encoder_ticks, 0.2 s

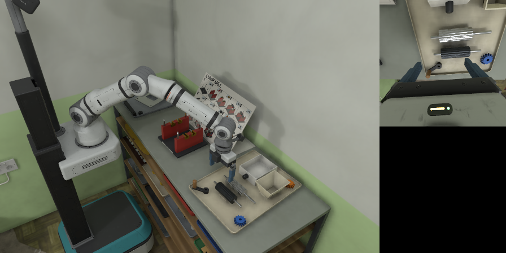R joints 57 50 66 0 64 -59, 427 -571 120, 0 1 -100, 4 -100 -1, 110. Torso joints 493. Base. Camera -183 -1237 1018, 45 66 -60, 83 -56 0
2700,2618,2798,2049,2780,1371,110,493,0,0,2048

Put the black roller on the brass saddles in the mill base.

2719,2683,2698,2047,2810,1354,110,493,0,0,2048
